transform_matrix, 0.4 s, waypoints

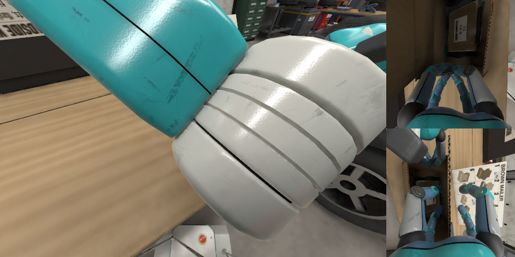R 377 -149 1020, 41 65 -64, 91 -29 30, 47, tips 0 -31 123, 30 0 123, 0 30 123, -30 0 123. L 346 -56 939, 69 -10 -72, -34 -92 -20, 5, tips 0 10 124, 9 0 124, 0 -9 122, -9 0 123. Base. Head 0 48. Camera 155 0 1149, 67 0 -74, 0 -100 0
right matrix: -0.009 0.911 0.413 0.377 0.701 -0.289 0.652 -0.149 0.713 0.296 -0.636 1.020; gripper: 0.047; thumb: 0.000 -0.031 0.123; index: 0.030 0.000 0.123; middle: 0.000 0.030 0.123; ring: -0.030 0.000 0.123
left matrix: 0.640 -0.341 0.688 0.346 -0.380 -0.919 -0.101 -0.056 0.667 -0.197 -0.718 0.939; gripper: 0.005; thumb: 0.000 0.010 0.124; index: 0.009 0.000 0.124; middle: 0.000 -0.009 0.122; ring: -0.009 0.000 0.123
base: 0.000 0.000 0.000
head: -0.001 0.838

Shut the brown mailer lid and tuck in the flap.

right matrix: -0.010 0.911 0.413 0.378 0.701 -0.288 0.652 -0.149 0.713 0.296 -0.636 1.020; gripper: 0.032; thumb: 0.000 -0.022 0.123; index: 0.022 0.000 0.123; middle: 0.000 0.023 0.123; ring: -0.024 0.000 0.123
left matrix: 0.639 -0.348 0.686 0.347 -0.380 -0.918 -0.112 -0.055 0.669 -0.189 -0.719 0.938; gripper: 0.011; thumb: 0.000 0.014 0.125; index: 0.013 0.000 0.124; middle: 0.000 -0.012 0.122; ring: -0.012 0.000 0.123
